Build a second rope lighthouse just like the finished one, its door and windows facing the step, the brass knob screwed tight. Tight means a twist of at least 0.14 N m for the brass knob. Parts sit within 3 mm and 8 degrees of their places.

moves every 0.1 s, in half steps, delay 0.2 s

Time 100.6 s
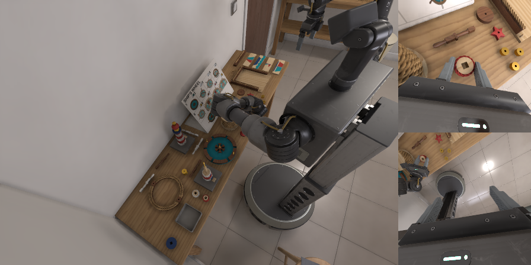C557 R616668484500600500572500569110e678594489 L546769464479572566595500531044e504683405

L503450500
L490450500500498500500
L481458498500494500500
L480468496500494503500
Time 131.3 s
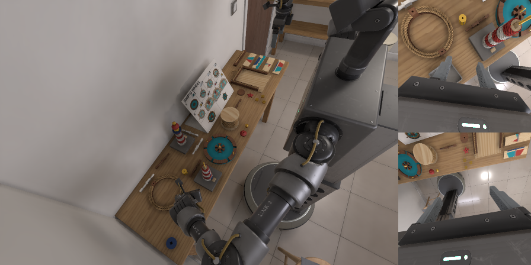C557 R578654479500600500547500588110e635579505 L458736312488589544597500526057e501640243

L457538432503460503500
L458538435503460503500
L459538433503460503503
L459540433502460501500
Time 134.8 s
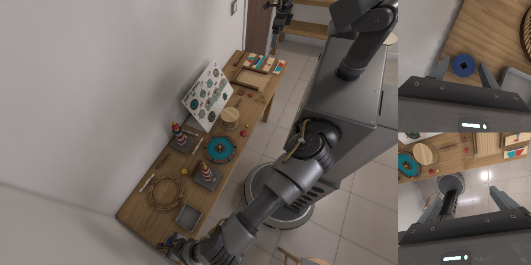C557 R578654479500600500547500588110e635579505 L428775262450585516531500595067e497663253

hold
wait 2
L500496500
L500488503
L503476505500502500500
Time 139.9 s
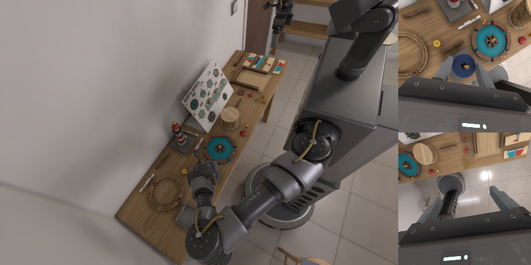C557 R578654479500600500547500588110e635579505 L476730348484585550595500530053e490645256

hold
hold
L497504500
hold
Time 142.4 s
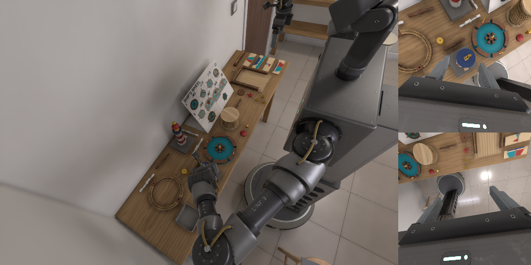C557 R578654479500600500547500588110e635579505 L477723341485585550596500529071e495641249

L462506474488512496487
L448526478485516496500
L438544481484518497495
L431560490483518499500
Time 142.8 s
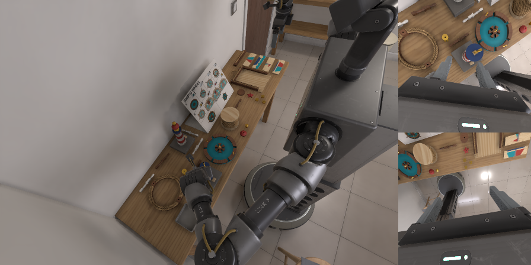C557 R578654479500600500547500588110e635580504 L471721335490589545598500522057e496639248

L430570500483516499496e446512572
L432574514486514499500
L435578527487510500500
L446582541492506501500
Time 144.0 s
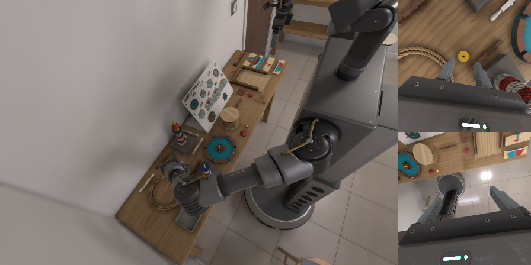C557 R578654479500600500547500588110e635580504 L443761353498594533600499510045e475658291

hold
hold
L500502500
L499514502
L497528503
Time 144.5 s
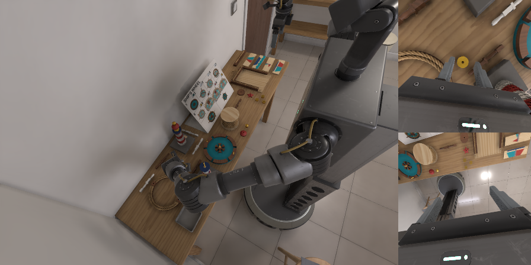C557 R578654479500600500547500588110e635580504 L442764357496594534599500511045e475661294

L499538502
L498540499
L500532500
L500524500
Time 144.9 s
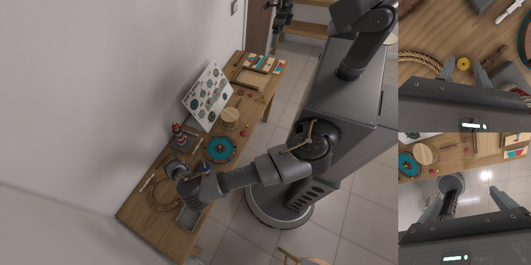C557 R578654479500600500547500588110e635580504 L442769357496594534599500511045e476664296

L500512500
L500504500
hold
L500498500500500500474
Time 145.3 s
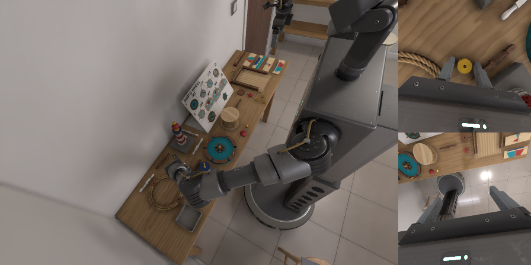C557 R578654479500600500547500588110e635580504 L442775357496594534599500511045e477668299

hold
L500500500
hold
hold
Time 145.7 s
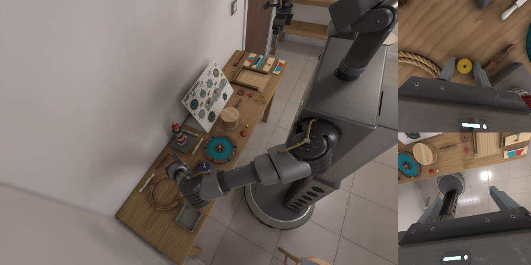C557 R578654479500600500547500588110e635580504 L442774357496594534599500511035e477668299

hold
L500498500
L500482500
L501462498
L504438495
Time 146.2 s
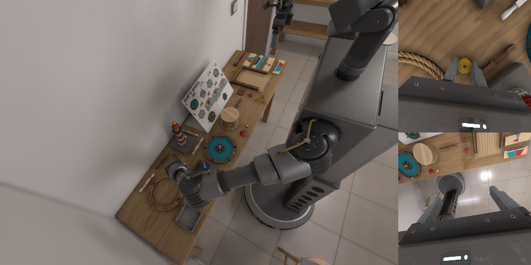C557 R578654479500600500547500588110e635580504 L442774357496594534599500511030e477668299

L508420494500502500500
L508404494500504500500
L509396492
L512392489500504500500e496428461
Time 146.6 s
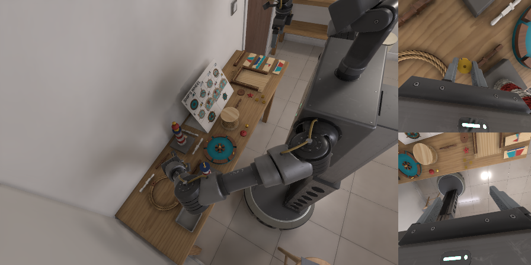C557 R578654479500600500547500588110e635580504 L442763356496594534599500511030e476660293

L520396488
L534398487500504497500
L548404485
L561412485
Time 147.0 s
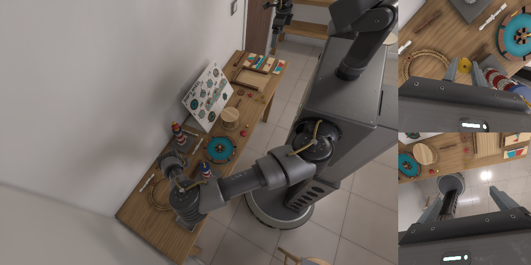C557 R578654479500600500547500588110e635579505 L445742354496594534600501509030e475646284

L569424484500498500500
L577432485
L579440482500496497500
L575452484500496497500
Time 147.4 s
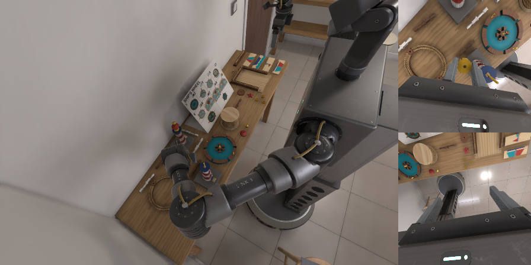C557 R578654479500600500547500588110e635579505 L457723351496594534600501508030e479637273

L567464487
L550480492498498499500
L535496495
L520508498
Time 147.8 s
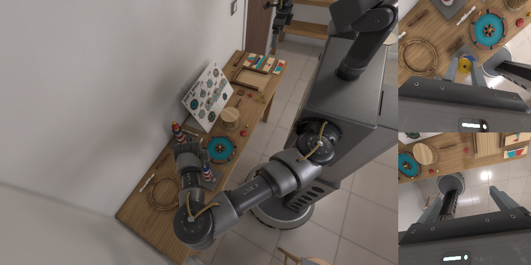C557 R578654479500600500547500588110e635579505 L473712348496594534599501511030e483633266

L508516499
L503512500
hold
hold
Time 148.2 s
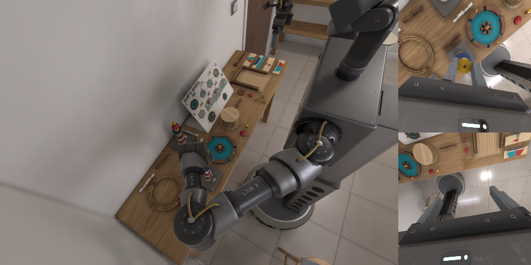C557 R578654479500600500547500588110e635579505 L477714347496594533599500511030e483634265

hold
L502500501
L500502503
L499504502e499496502
L499508502e498496499
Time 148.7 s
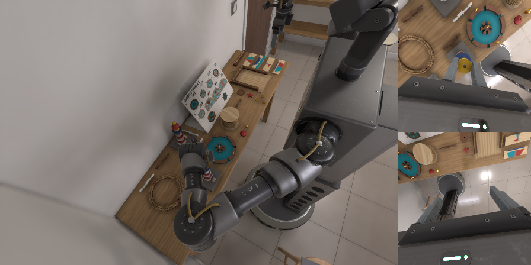C557 R578654479500600500547500588110e635579505 L477714348496594533599500511030e483634265

L500508500
L500506500
L500504500
L501504498
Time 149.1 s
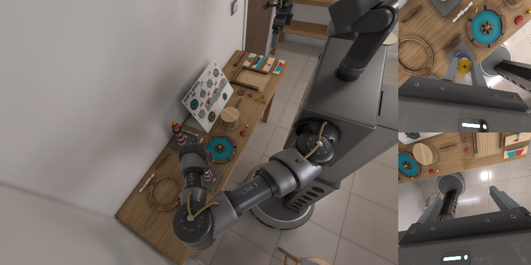C557 R578654479500600500547500588110e635580504 L477716348496594534599500511030e483634266

L501504498
L501506498
L500500500500500500500
hold
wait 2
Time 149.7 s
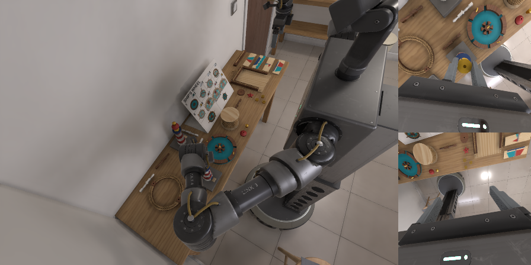C557 R578654479500600500547500588110e635580504 L477716348496594534599500511030e483634266

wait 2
L501500498
L501498498
L501496498
hold
L501498498
hold
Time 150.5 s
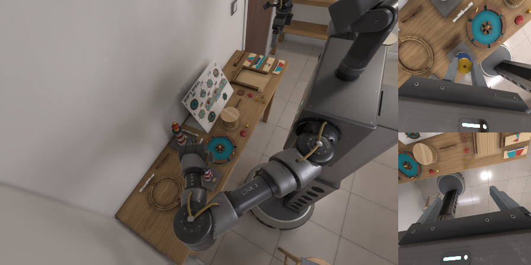C557 R578654479500600500547500588110e635580504 L477716348496594534599500511030e483634265

hold
L500502500
hold
L500502500
L500502500
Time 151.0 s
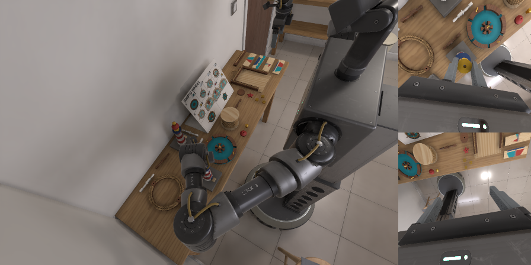C557 R578654479500600500547500588110e635580504 L477716347496594534599500511030e483634265

L500504500
L500504500
L500504500
hold
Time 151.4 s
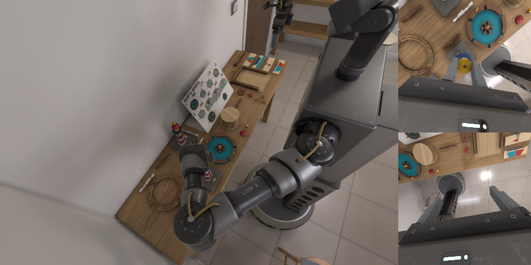C557 R578654479500600500547500588110e635580504 L477716347496594534599500511030e483634265

L500504500
L500508500
L500510500
L501510498
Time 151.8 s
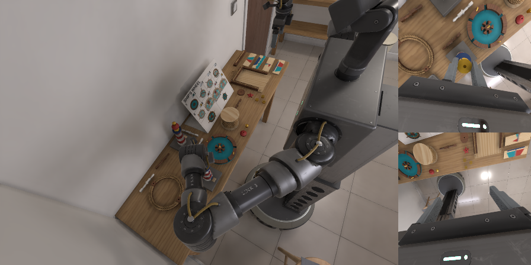C557 R578654479500600500547500588110e635580504 L477717347496594534599500511030e483635265

L501512498
L500512500
L500512500
L500510500
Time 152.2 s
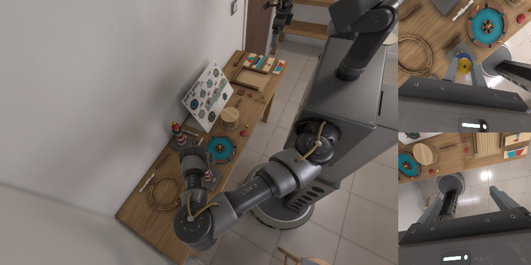C557 R578654479500600500547500588110e635580504 L477719347496594534599500511030e483636266

L500510500
L500510500
L502512501
L502512501
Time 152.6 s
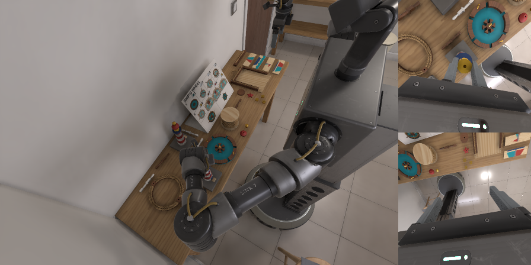C557 R578654479500600500547500588110e635580504 L477722347496594534599500511030e483637266

L500512500
L498512499
L500510500
L500510500
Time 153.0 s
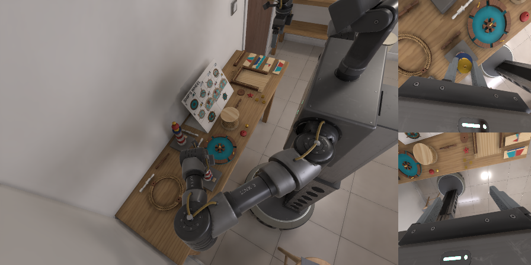C557 R578654479500600500547500588110e635580504 L477724348496594534599500511030e482639266

L500510500
L501510498
L503510500
L500512500
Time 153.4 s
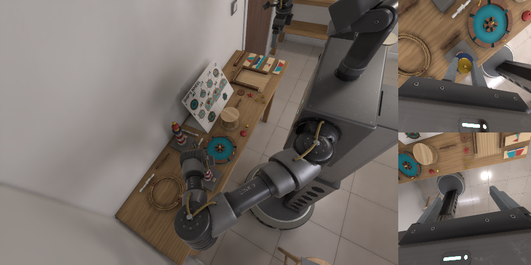C557 R578654479500600500547500588110e635580504 L477726347496594534599500511030e482640267

L500512500
L498512499
hold
hold
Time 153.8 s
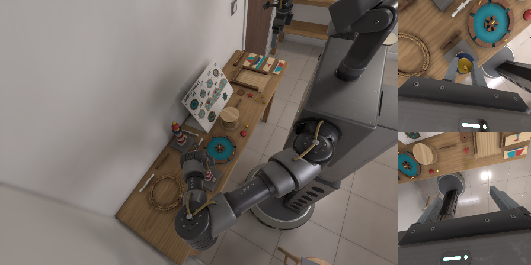C557 R578654479500600500547500588110e635580504 L477729347496594534599500511030e482641267

L500500500
hold
hold
hold
hold
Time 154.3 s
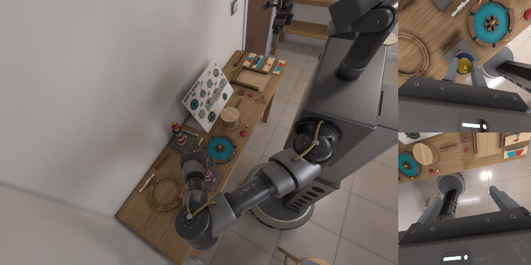C557 R578654479500600500547500588110e635580504 L477729347496594534599500511030e482642267

hold
L500500500500498500515
hold
L500500500500500500500
hold
L500490497
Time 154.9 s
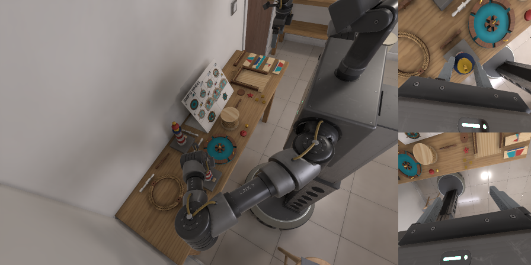C557 R578654479500600500547500588110e635580504 L477730347496594534599500512045e482642267

L502472491
L503458490
L505452491498500499504
L503458500497500500503
L503470513496500499500
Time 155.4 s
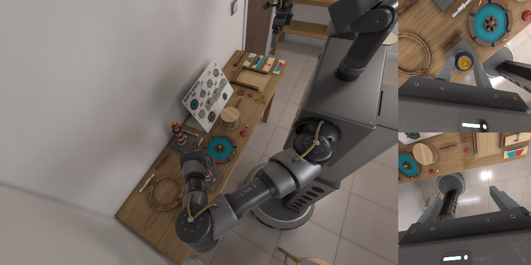C557 R578654479500600500547500588110e635580504 L477725346496594534599500512045e483639265

L502490530494502498500
L501510547493502499500
L502526561493500499506
L507538570491500498500
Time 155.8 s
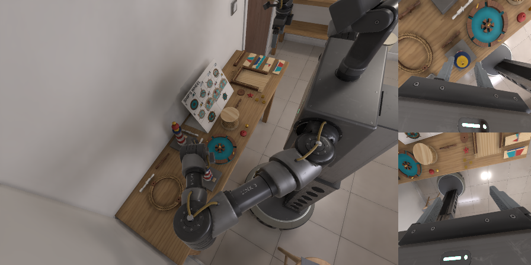C557 R578654479500600500547500588110e635580504 L478718348496595531599500511048e481636268

L521546576493500499507e465518606
L535550580494500501500
L548550580494500501500
L558550578
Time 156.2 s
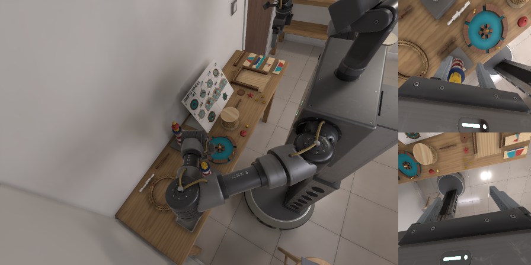C557 R578654479500600500547500588110e635579504 L479724360498596526599499511056e474639287

L565550576
L568550571
L571550571500500500505
L571548571e516544601
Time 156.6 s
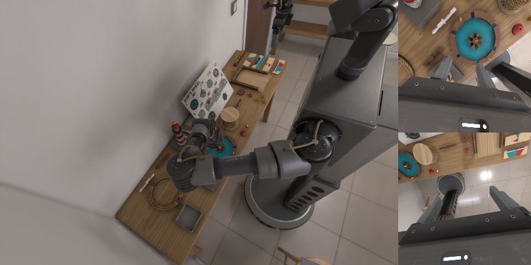C557 R578654479500600500547500588110e635579505 L489735376497597523599500511056e471647309

L574550573e523546601
L574548571502500501497e531548595
L578548566e538550590
L579548562503500500500e544552582
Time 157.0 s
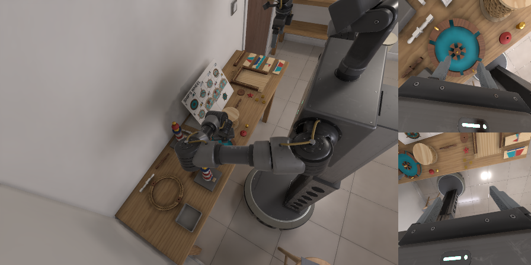C557 R578654479500600500547500588110e635580504 L505747393497597523599500511061e474657331

L579548559e549550579
L577546557503498500500
L571540555
L565534550
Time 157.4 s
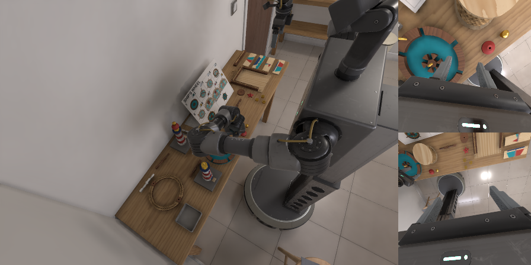C557 R578654479500600500547500588110e635580504 L519756405498597524599500511058e483667349

L550526540502500501500
L534518528
L520510516
L508504506
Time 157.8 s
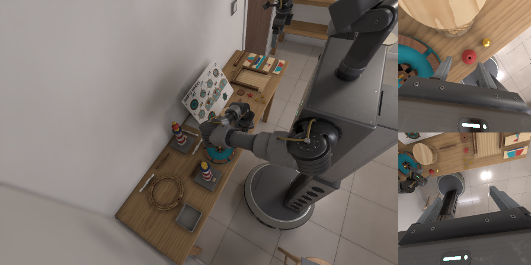C557 R578654479500600500547500588110e635580504 L534764418497597525599500512058e493675361

hold
hold
hold
L499514502
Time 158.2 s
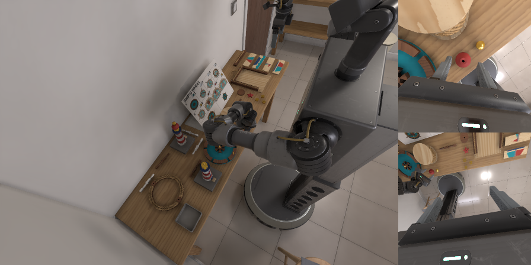C557 R578654479500600500547500588110e635580504 L537766420497597525599500512058e496677364

L497530503
L497538503
L497538500503500500500
L498532499
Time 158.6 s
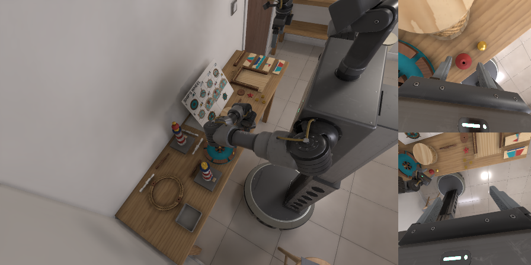C557 R578654479500600500547500588110e635580504 L536770420497597525599500512058e496678363

L500524497
L500512500
hold
hold
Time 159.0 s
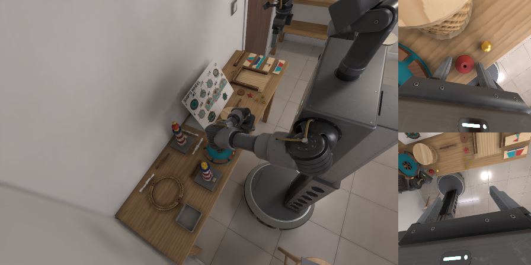C557 R578654479500600500547500588110e635580504 L536776420497596526599500512058e498682362

L503498500500500500474
hold
L500500500
hold
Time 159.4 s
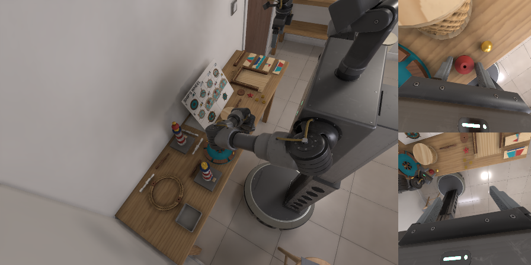C557 R578654479500600500547500588110e635580504 L536776420497596526599500512047e498683361

L498498499
L498484496
L495466493500502500500
L485452483500506500500
